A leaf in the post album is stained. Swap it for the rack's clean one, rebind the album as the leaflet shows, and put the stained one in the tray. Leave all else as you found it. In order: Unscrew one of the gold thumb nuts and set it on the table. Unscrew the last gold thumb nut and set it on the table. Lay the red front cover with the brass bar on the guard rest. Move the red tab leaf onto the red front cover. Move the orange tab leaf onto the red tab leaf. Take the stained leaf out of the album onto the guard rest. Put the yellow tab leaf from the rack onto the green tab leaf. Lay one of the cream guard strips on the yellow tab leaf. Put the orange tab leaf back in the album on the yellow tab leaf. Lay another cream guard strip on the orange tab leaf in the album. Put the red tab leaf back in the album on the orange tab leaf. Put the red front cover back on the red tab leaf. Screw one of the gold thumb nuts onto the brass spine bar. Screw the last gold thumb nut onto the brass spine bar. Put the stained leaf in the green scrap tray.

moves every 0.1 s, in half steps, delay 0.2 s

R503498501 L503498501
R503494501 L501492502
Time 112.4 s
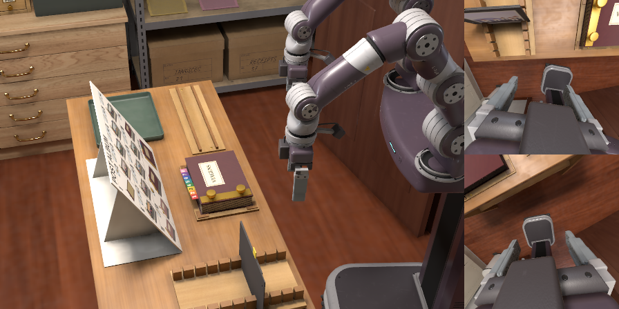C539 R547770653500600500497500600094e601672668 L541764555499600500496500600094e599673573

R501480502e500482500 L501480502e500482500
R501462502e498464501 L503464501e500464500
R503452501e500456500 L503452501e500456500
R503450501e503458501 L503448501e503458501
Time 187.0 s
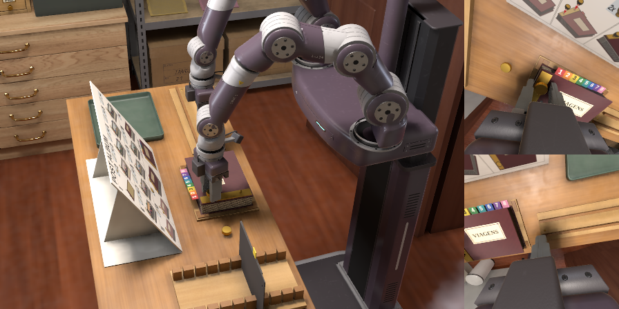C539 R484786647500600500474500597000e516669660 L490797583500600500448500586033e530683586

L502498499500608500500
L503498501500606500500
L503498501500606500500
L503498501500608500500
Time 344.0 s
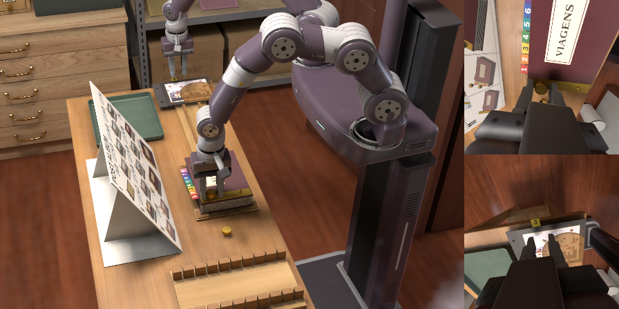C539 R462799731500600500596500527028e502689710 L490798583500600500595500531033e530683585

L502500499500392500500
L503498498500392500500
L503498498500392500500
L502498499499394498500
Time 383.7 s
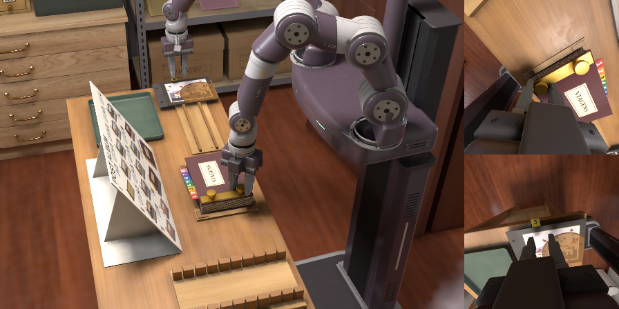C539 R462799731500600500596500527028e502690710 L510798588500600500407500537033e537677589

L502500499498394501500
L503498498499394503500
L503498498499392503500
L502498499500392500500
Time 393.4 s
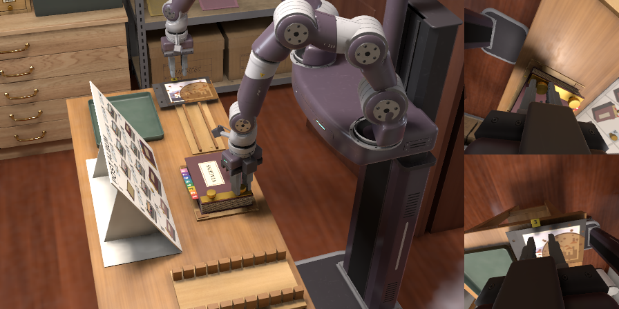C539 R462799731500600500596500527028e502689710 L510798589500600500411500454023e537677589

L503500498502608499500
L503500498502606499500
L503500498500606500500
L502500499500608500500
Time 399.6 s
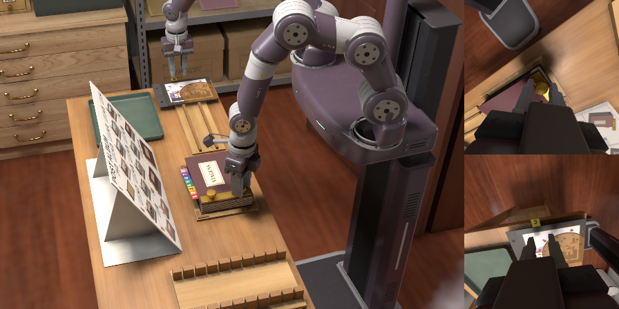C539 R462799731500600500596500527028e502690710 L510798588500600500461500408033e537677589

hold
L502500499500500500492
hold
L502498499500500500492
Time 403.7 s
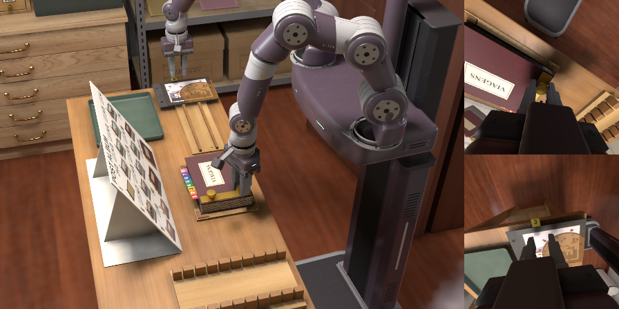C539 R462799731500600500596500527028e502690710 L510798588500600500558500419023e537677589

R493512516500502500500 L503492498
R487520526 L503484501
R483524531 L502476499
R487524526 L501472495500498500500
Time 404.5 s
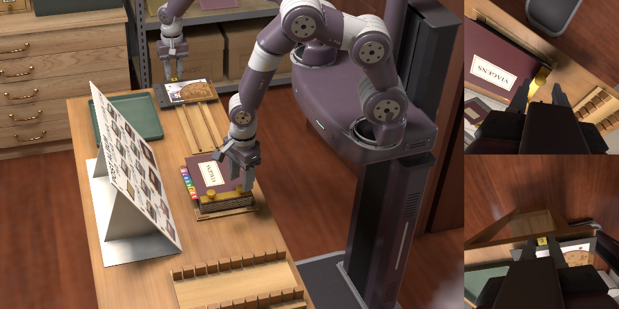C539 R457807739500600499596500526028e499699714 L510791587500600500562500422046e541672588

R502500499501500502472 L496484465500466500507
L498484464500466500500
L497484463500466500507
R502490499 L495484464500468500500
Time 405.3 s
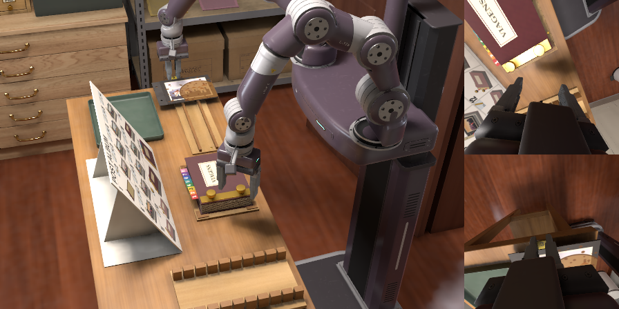C539 R457807739500600500596500526018e499700714 L507784571500600501593500463074e544668579

R502480499 L495482464500466500507
L495484464500466500500
L498486464500468500504
L498486469500472500500
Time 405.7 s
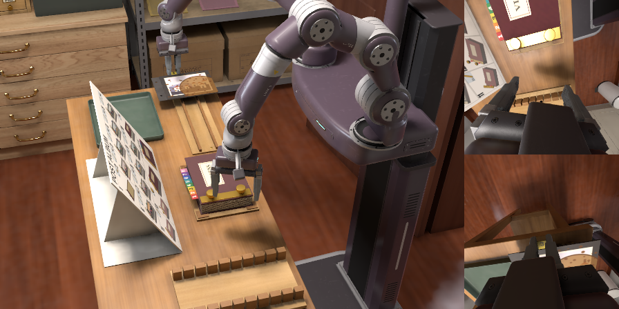C539 R457802739500600500596500526018e500697714 L506780563500600500599500489089e546667575

L498488476498478501500
L501492486497488499500
L503496494499496498500
hold
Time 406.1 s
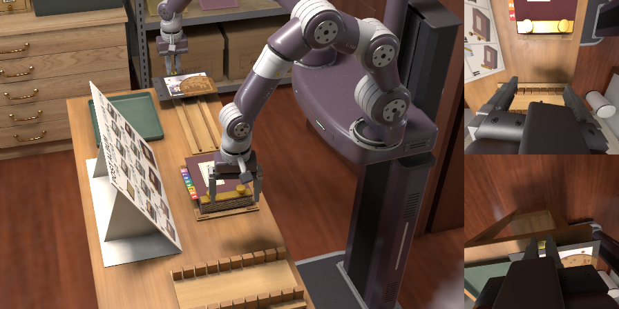C539 R457803739500600500596500526018e500697714 L505778557500600500600500509093e547667572

L502500499
R502496496500502500500
R499496489500510500500
R494498481500518500500
R489498469500526500500
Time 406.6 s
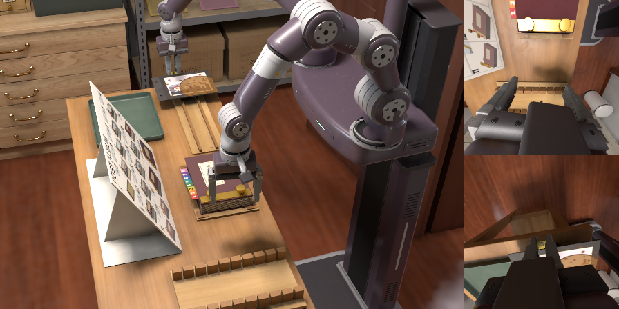C539 R457803739500600500597500526018e500697714 L505777557500600500600500509093e546667572

R487498461500534500500
R487498461500536500500
R487498461498534501500
R487496461498534501500
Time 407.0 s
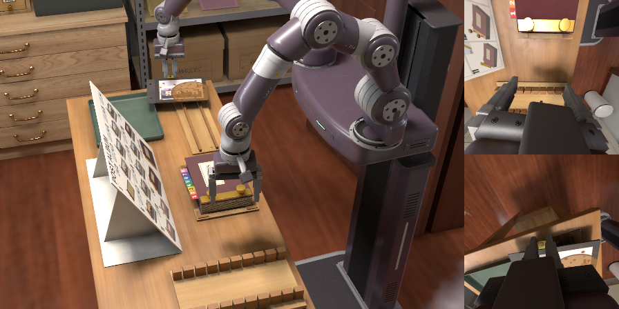C539 R455803734500600500600500510018e498696710 L505777557500600500600500509093e546667572

R487496461500536500500
R487498461500536500500
R486498460498534501500
R486498460498534501500
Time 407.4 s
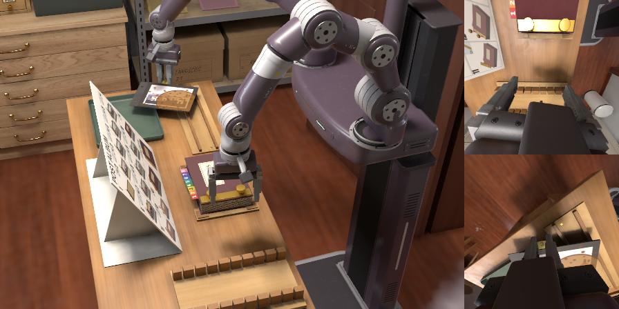C539 R451803724500600500598500478018e496696705 L505777557500600500600500509093e547667572

R487498461500536500500
R487498461500536500500
R487498461498536501500
R487498461498536501500
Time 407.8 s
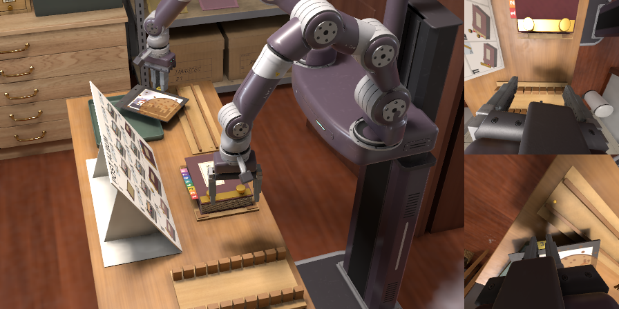C539 R448803715500600500588500452018e494697700 L505777557500600500600500509093e547667572

R487498461500534500500
R487500461500534500500
R487500461498536501500
R485498462498536501500
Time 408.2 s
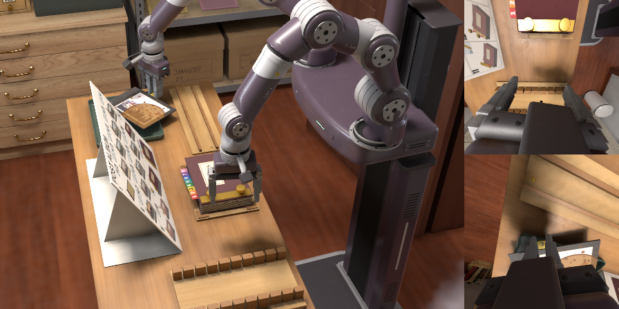C539 R444803707500600500571500430018e492697695 L505777557500600500600500509093e547667572

R485498462500534500500
R486498460500534500500
R487498461501534502500
R489498469499530503500
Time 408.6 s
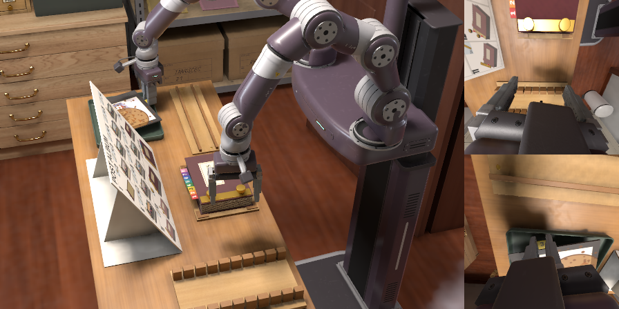C539 R441804698500600500549500413018e490699690 L505777557500600500600500509093e547667572

R493498476498522501500
R497498486500512500500
hold
hold
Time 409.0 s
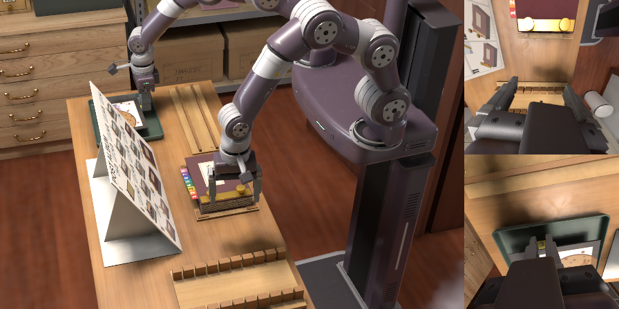C539 R438804691499600500528500404018e489700686 L505778557500600500600500509093e547667572

hold
hold
R504504502498502501500
R506510503
R504516502499500503500
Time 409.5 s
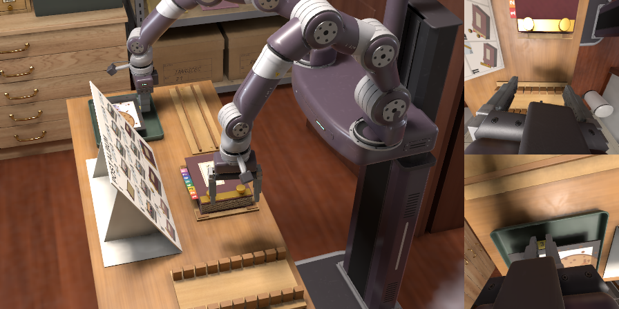C539 R437804691499600500526500403018e489701685 L505777557500600500600500509093e547667572

R503520501
R503518501
R503516501
R503512501
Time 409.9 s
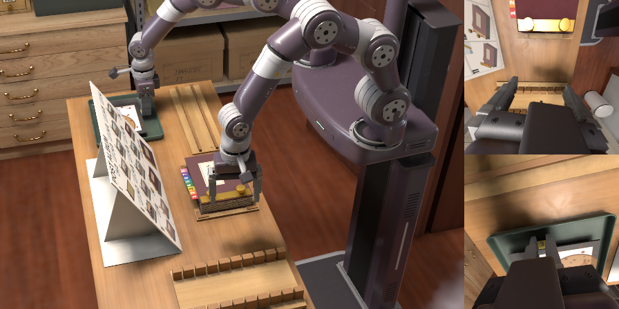C539 R438809691499600499525500403018e488703686 L505778557500600500600500509093e547667572

R502508499
R502504499
hold
hold
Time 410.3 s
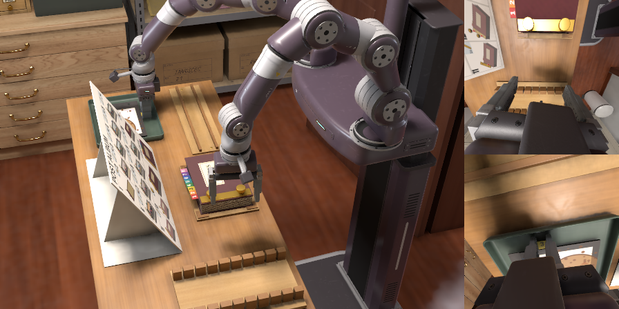C539 R438811692498600500525500403018e488705686 L505777557500600500600500509093e547667572

R502504499500500500514
R502504499500500500510
hold
hold
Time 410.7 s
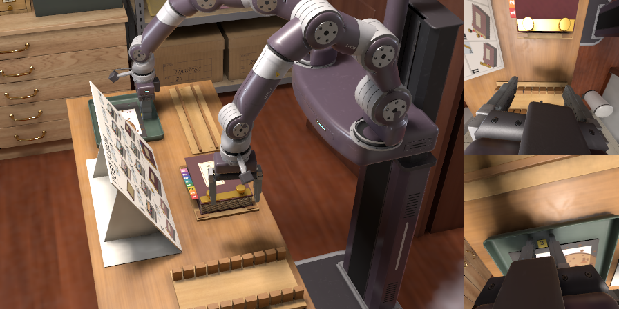C539 R438811692499600500526500403032e488705686 L505778557500600500600500509093e546667572

hold
hold
hold
hold
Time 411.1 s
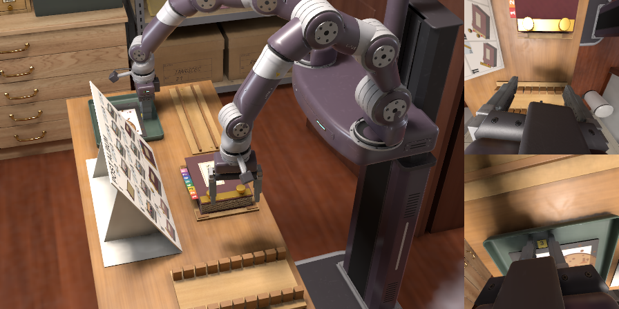C539 R438811692499600500525500403028e488706686 L505778557500600500600500509093e546667572

R502498499
R502486499
R502468499
R503448501
R509442500498498501505
R518446499500492500500
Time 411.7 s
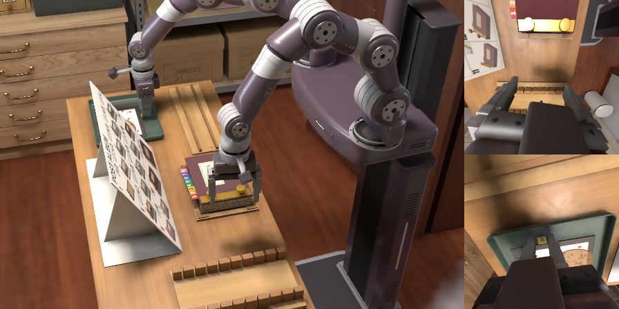C539 R438807691499600500525500403028e489703686 L505778557500600500600500509093e547667572

R531452501500484500513
R544458500499476498500
R556462500499470498515
R560462500500466500500
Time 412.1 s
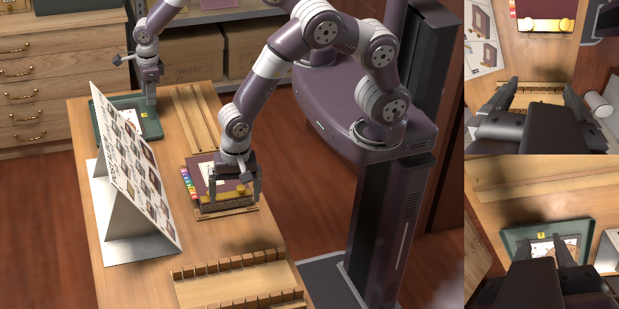C539 R443795692498600499534500406046e493692686 L505778557500600500600500509093e547667572

R563460501500464500515
R564460500501464497500
R562462499501466497512
R558464501499468498500
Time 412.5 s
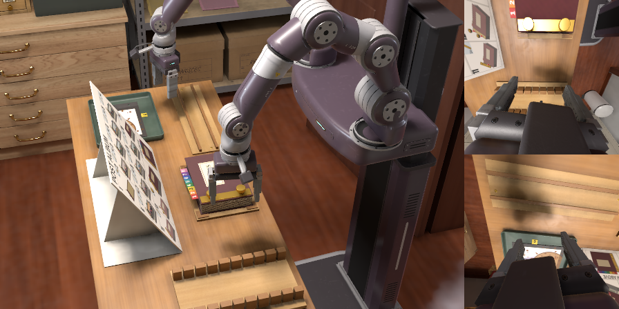C539 R456787692498600499557501418076e501680686 L505777557500600500600500509093e547667572

R551470501499474498506
R537476500501480497500
R522486499501488497500
hold
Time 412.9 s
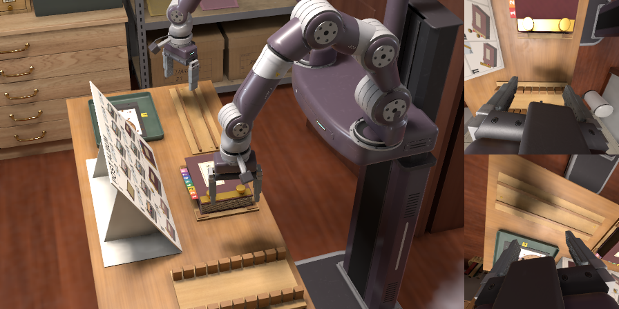C539 R466781692498600499573501431094e511670686 L505778557500600500600500509093e546667572

R503498501
R503498501
hold
hold
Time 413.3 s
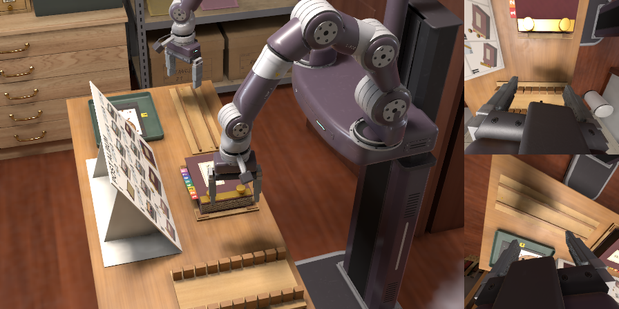C539 R469779692499600499576500435094e512668686 L505778557500600500600500509093e546667572

hold
hold
hold
hold
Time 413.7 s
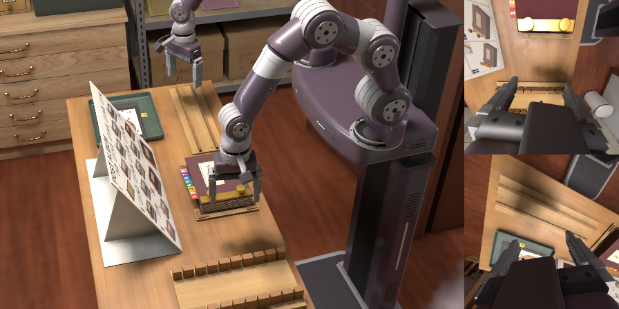C539 R469779692499600499576500435094e512668686 L505777557500600500600500509093e546667572

hold
hold
hold
hold
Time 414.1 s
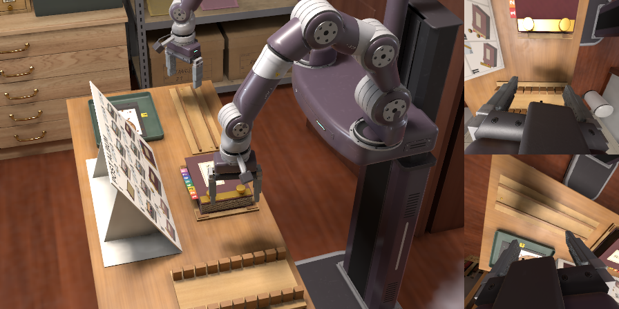C539 R469779692499600499576500435094e512668686 L505778557500600500600500509093e546667572

done
